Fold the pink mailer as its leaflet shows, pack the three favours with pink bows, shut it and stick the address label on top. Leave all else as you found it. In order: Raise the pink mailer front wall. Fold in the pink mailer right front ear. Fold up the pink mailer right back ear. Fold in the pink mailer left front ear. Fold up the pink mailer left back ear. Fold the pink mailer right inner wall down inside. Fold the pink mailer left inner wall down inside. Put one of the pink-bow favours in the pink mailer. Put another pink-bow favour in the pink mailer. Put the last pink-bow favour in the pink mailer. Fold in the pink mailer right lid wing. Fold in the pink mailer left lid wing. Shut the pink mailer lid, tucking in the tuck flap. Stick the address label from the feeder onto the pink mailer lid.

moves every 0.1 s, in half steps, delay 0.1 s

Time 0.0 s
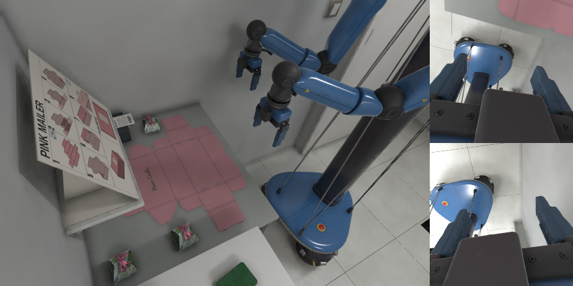C548 R548664488500600500448500585094e624631485 L556653398500600500448500585094e634609395

hold
R514498472499494504500 L520506483497500503500
R536498430496488510500 L552516458493500510500
R552496404495484514500 L575522441491500516500
R554494398494482516500 L582522433491500516500
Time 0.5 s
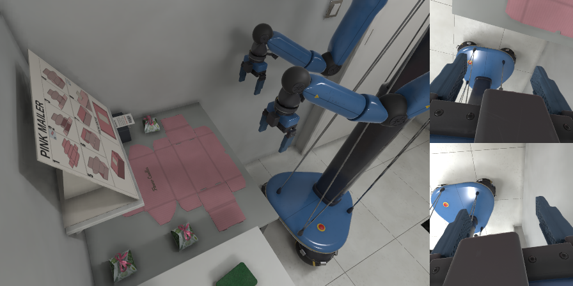C548 R552665478495600498443499582094e629632484 L563655393495600497448500585094e641615393

R554496398494480516500 L582524433491500516500
R553498400494480516500 L578526438489500515500
R552500401494480516500 L573526440489500515500
R550500400492482515500 L571524440491498513500
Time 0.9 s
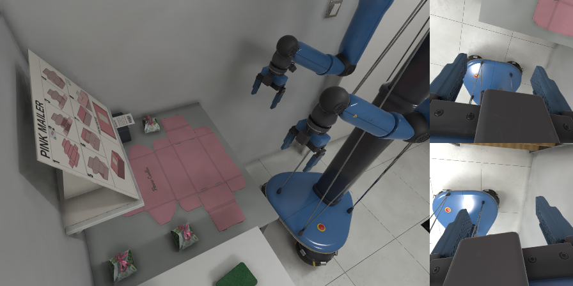C548 R564663455483598493432493573094e643632486 L581661378482598490448499585094e664627390

R551498398492482515500 L553518456492498509500
R551496398492480515500 L523506480496500504500
R551498398491480516500
R550498397491480516500
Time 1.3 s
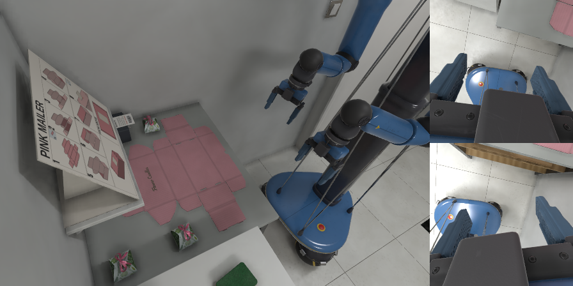C548 R576663433473595486423488563094e648632492 L590663370476596486448499585094e679631390

R536500425495486512500
R515500465
hold
hold
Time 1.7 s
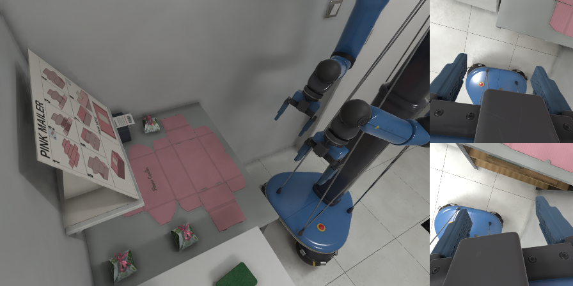C548 R582663420468593481419483557094e645632493 L589663370476596486447500585094e679631390

L501500501
B501499500
B505495499
B511490498
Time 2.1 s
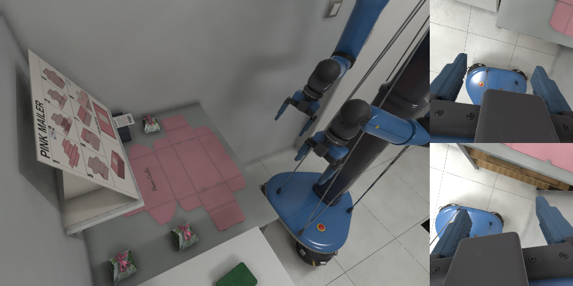C548 R582663420468593481419484557094e645632494 L589663371476596486447500585094e679631390

B517486497
B521482495
B525478494
B529474494
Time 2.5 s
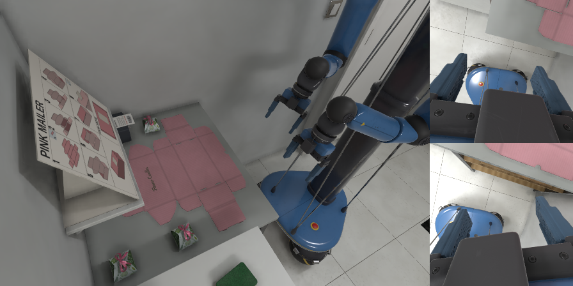C548 R571663423467593481420484558094e637632495 L578663373476596486449500586094e669631391

B532472494
B534470493
B536468493
B538466493
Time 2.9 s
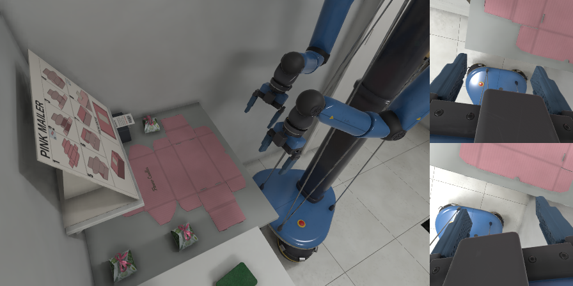C548 R551663429467593482421484559094e619632500 L557663379476596487450500587094e650631395

B538466492
B537467492
B536469493
B534471493
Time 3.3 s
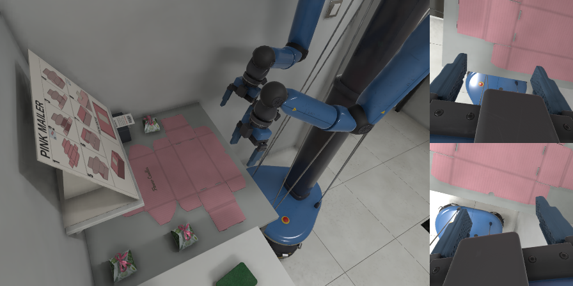C548 R528663436467593482423484561094e598632505 L533664386476596487452500588094e626631400

B531473494
B527476495
B523479495
B519483496
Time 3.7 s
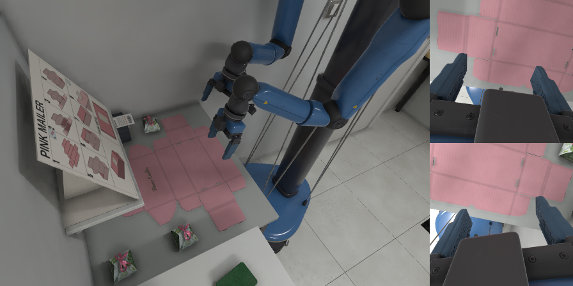C548 R511663442467593483424484563094e581632510 L514664392476596487454500589094e607631404

B515487497
B509492498
hold
hold
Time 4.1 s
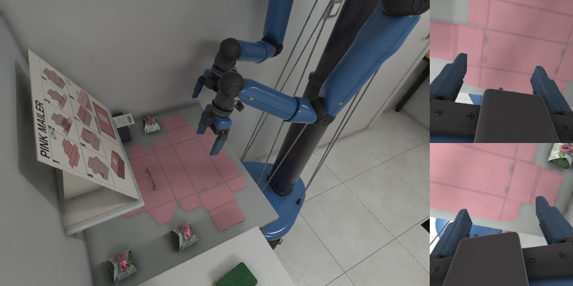C548 R503663445467593483424484563094e573632513 L506664395476596488455500589094e598631407

hold
hold
hold
hold
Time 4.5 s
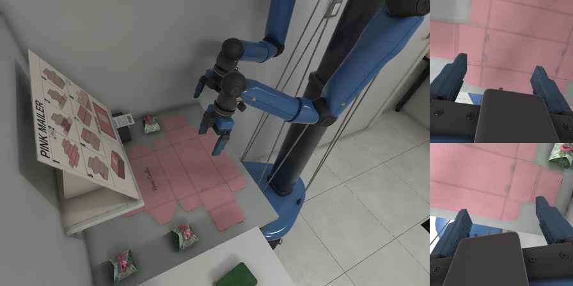C548 R504663444466593483424484563094e573632513 L508663394475596488455500589094e598631407

hold
hold
hold
hold
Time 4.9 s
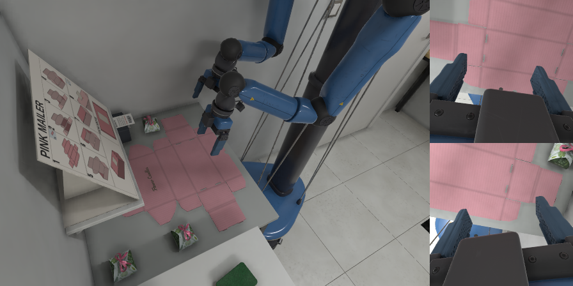C548 R503663445467593483424484563094e573632513 L507664395475596488455500589094e598631407

R500502500 L500502500
R500516500e500516500 L500516500e500516500
R500534500e500534500 L499534501e500534500
R499544501e501542501 L500544500e500542500
